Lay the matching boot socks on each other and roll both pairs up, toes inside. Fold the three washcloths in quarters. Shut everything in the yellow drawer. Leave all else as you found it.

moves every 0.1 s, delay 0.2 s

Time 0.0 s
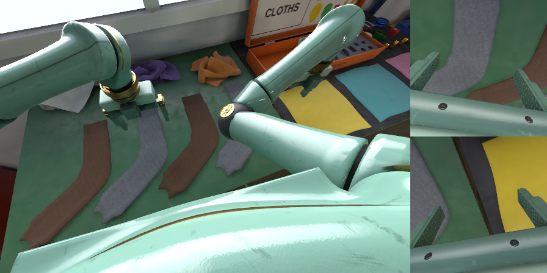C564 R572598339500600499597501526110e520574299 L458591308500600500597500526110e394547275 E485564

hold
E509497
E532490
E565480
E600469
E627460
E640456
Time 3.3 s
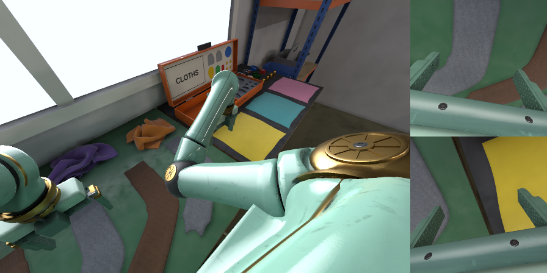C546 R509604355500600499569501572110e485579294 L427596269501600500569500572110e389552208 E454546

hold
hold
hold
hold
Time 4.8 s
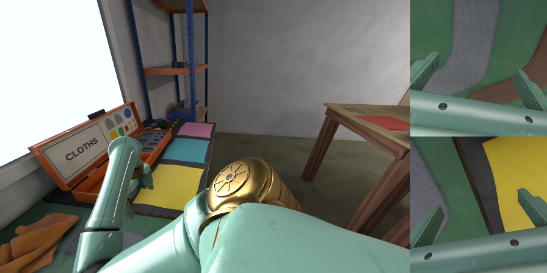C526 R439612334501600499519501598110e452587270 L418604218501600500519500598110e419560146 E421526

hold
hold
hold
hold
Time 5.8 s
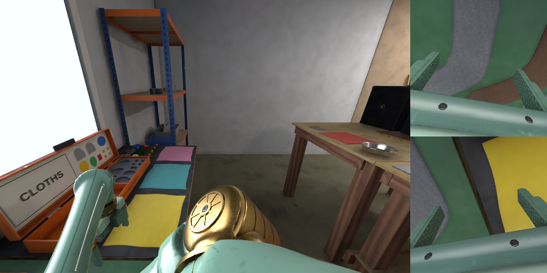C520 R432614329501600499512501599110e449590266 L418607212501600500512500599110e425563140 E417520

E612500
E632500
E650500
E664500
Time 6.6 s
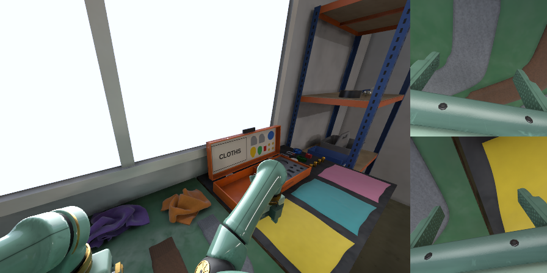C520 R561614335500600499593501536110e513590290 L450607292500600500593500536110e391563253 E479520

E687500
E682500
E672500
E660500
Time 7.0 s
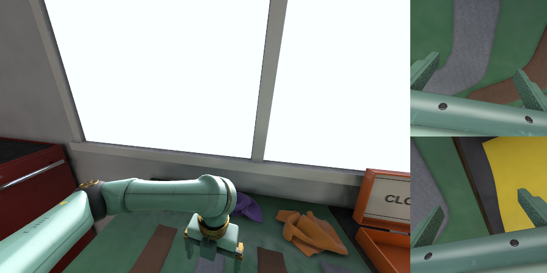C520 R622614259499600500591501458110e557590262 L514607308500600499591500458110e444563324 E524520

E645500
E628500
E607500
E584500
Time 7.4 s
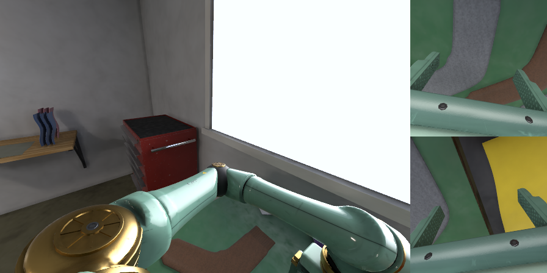C520 R617614176499600500545501411110e568590219 L563607282500600500545500411110e519563338 E563520

E560500
E536500
hold
hold
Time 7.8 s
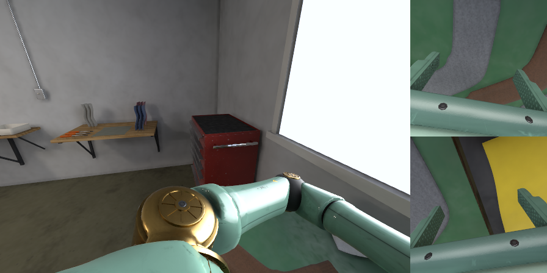C520 R593614139499600501511501401110e562590197 L580607257500600500511500401110e557563325 E584520

hold
hold
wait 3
E488505
E465515
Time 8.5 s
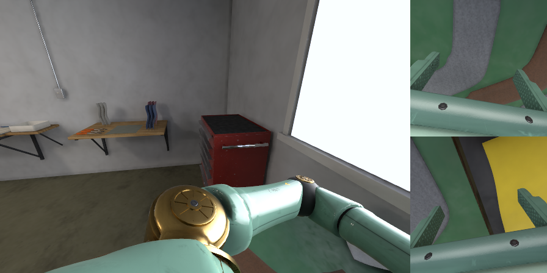C520 R589614136499600501507501400110e561590194 L581607254500600500507500400110e561563322 E586520

E434528
E402542
E374554
E353564
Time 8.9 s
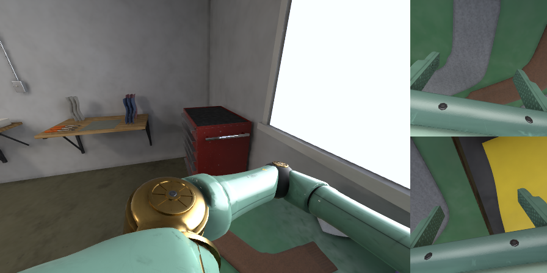C524 R602613151499600501523501403110e565588205 L575605267500600500523500403110e544561331 E577524

E341569
E338570
E343568
E358562
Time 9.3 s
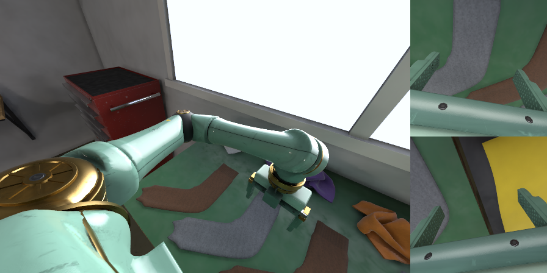C539 R627606226499600500575501434110e565582247 L538599304500600499575500433110e476555339 E542539

E381552
E411538
E446523
hold
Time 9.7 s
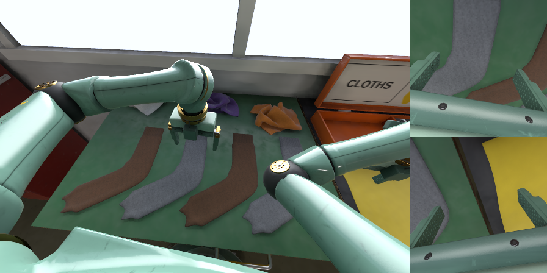C554 R607601300499600499599501487110e543577284 L489594316500600499599500486110e418550310 E508554

hold
hold
hold
hold
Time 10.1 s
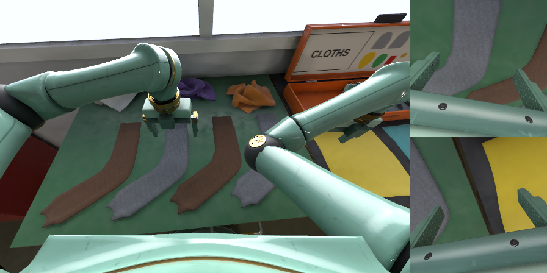C557 R597600315499600499600501500110e536576290 L478593314500600499600500500110e408549299 E500557

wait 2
B494500500
B483500500
R500498497 L500498497 B470500500
B458500500
B448500499
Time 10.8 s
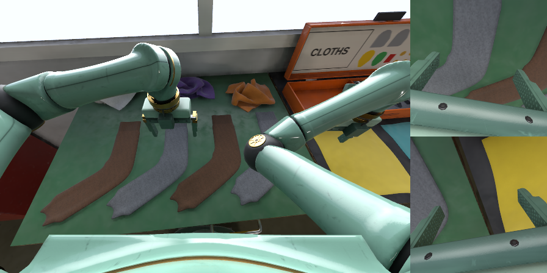C557 R597601314499600499600501500110e536576289 L478593314500600499600500500110e408549298 E500557

R500500499 L500500499 B440500499
B437500499
B436500500
B437500500
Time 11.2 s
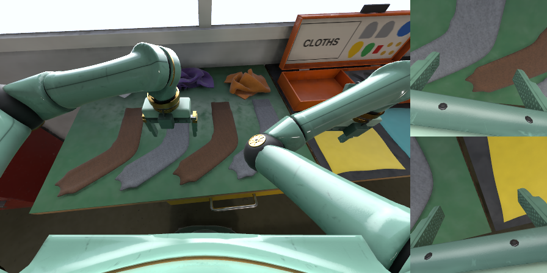C557 R597600314499600499600501500110e536576290 L478593314500600499600500500110e408549299 E500557

B442500499
B449500499
B460500500
B473500500
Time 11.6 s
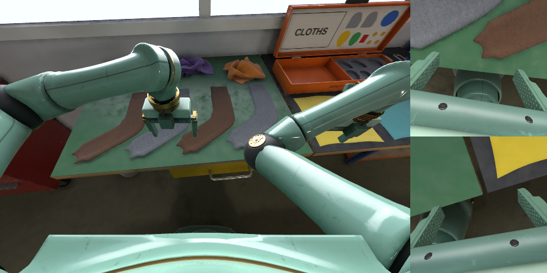C557 R597600315499600499600501500110e536576290 L478593314500600500600500500110e408549299 E500557

B486500500
hold
hold
hold
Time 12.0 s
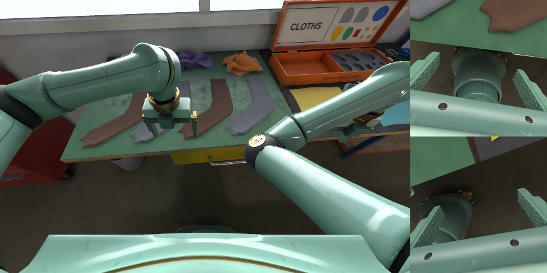C557 R597600315499600499600501500110e536576291 L478593314500600500600500500110e408549300 E500557

hold
hold
hold
hold
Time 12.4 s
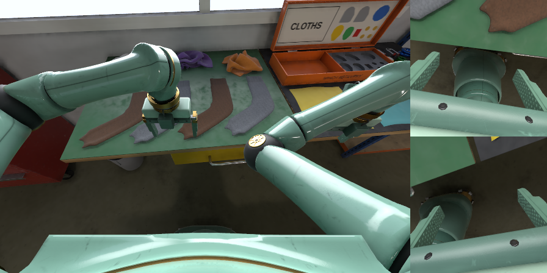C557 R597600315499600499600501500110e536576290 L478593314500600499600500500110e408549299 E500557

R501499500
R503497500500500498500
R506495501499499496500
R508493501499499495500
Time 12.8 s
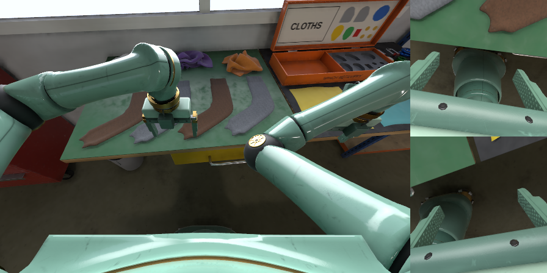C557 R597600315499600499600501500110e536576290 L478593314500600499600500500110e408549299 E500557

R511490502499499493500
R513487502498498491500
R515485503497498490500
R517483503497498488500
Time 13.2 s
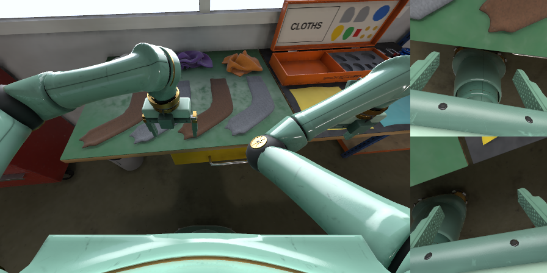C557 R600598315507600498600493501110e538577290 L478593314500600499600500500110e408549299 E500557

R519480504497497485500e512505500
R519477505496497484500
R519473507496497482500
R519471507495497480500
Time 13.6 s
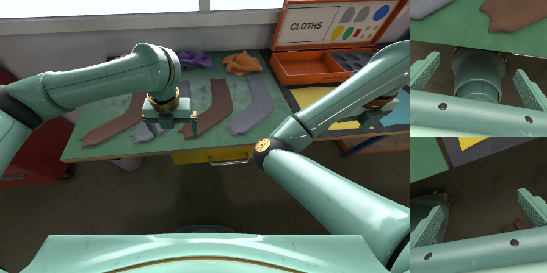C557 R607591317524597494597476506110e543579290 L478593314500600499600500500110e408549299 E500557

R518468508495496478500
R515466510495495476500e519509495
R512464511494495474500e519510494
R508462513493494472500e521510494
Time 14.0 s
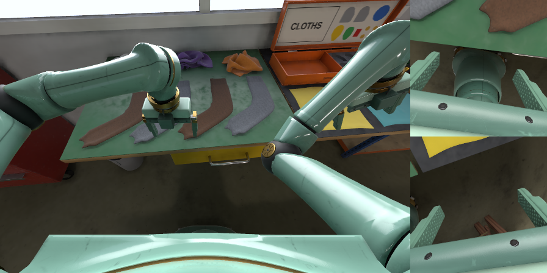C557 R615578320551585489586450513110e550582290 L478593314500600499600500500110e408549299 E500557

R503461515493494470500e523511492
R497462517493493468500e524511491
R490463520492491466500e525511489
R483466523491490465500
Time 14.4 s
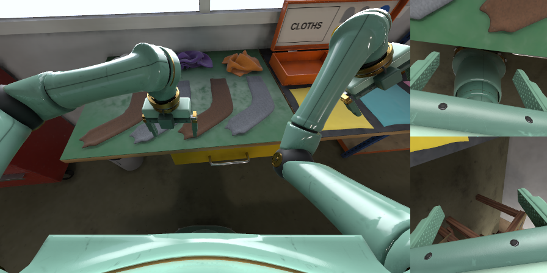C557 R618563326581558488559423525110e558585287 L478593314500600499600500500110e408549299 E500557

R475472525491489465500
R467479526490486463500
R458485527490484461500
R448487530488482457500e530506484
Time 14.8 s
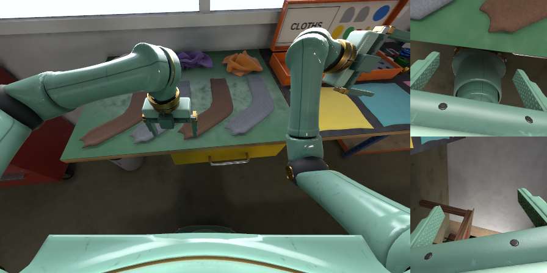C557 R611549335599510496511409540110e568590283 L478593314500600499600500500110e408549299 E500557

R437484534487480452500e529502488
R430478535488479450500e526496494
R428473533490481452500e522492500
R429472531491483456500e517488506
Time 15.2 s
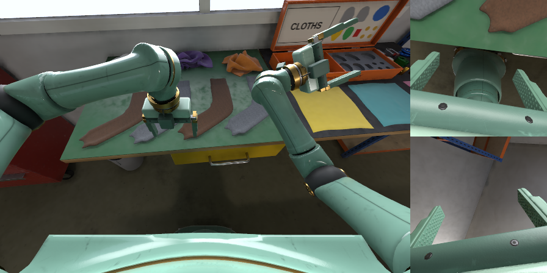C557 R590542348585453523448430548110e580592277 L478593314500600499600500500110e408549299 E500557

R429474529492484459500e514487509
R430479527492485461500e513486510
R430488525491486461500e512485511
R433498523490487462500e511484510
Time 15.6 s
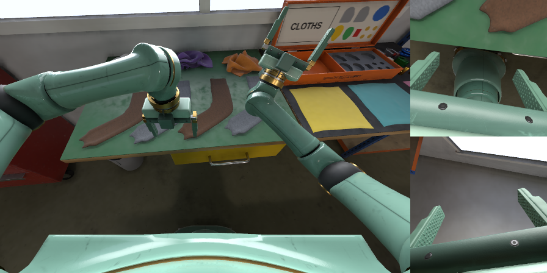C557 R560531361533418547408483536110e587588279 L478593314500600499600500500110e408549299 E500557

R436509523489488462500e511483510
R442519521488489462500e511483510
R449530520486491462500e511483509
R458538519485493463500e511482509
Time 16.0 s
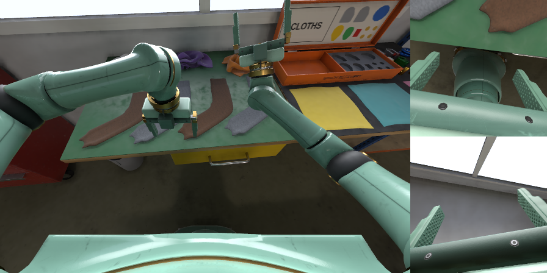C557 R532530372479422559409538517110e590582284 L478593314500600499600500500110e408549299 E500557

R466543517484494463500e510481510
R476547515484495464500e508481510
R484548513484496465500e506481510
R492549510484497466500e505480511
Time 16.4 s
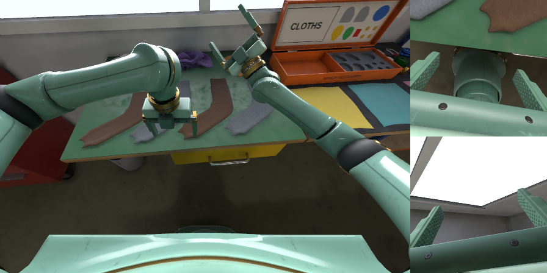C557 R515544379442453567436577499110e594575288 L478593314500600499600500500110e408549299 E500557

R497547505484496466500e503479511
R503543502485496467500e502478511
R507539497486494468500e501477512
R511535492487493469500e500477511
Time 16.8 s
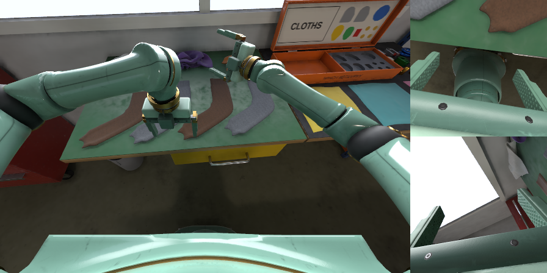C557 R509567384427508568486596474110e596567292 L478593314500600499600500500110e408549299 E500557

R515530489488492470500e499477510
R519525485488490471500e499477510
R521520483488489473500
R524515482489489475500
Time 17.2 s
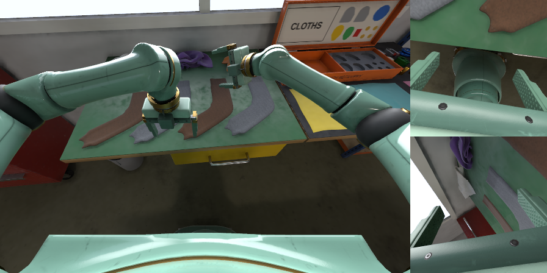C557 R513583382434551555531585458110e596558296 L478593314500600499600500500110e408549299 E500557

R526510482489489476500
R527506481490488478500
R527502482491488480500
R527500483491488481500
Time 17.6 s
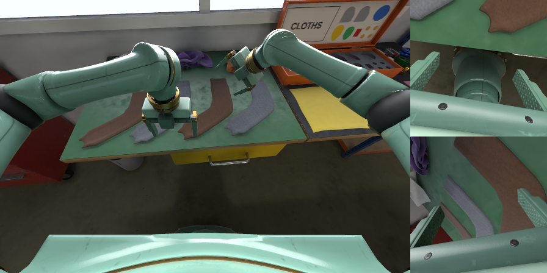C557 R523590375451580536565561454110e596549299 L478593314500600499600500500110e408549299 E500557

R526497485491489483500
R525494486492489484500
R524492487493490486500
R522492488494491488500
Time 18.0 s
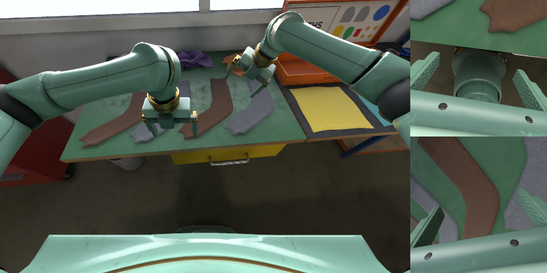C557 R534590368471594519586534461110e596542301 L478593314500600499600500500110e408549299 E500557

R520492490494492489500
R518491492495493490500
R515492493495493492500
R513493493496494494500
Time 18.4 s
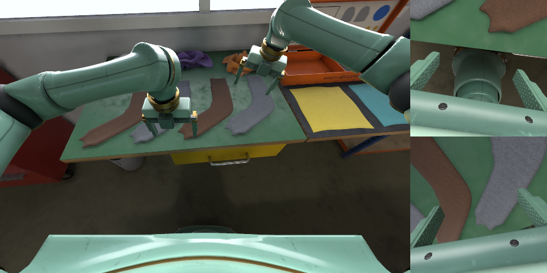C557 R544587363487599507595515471110e595536302 L478593314500600499600500500110e408549299 E500557

R510493495497495495500
R508495496498497496500
R505497497498498497500
R503497499499499498500
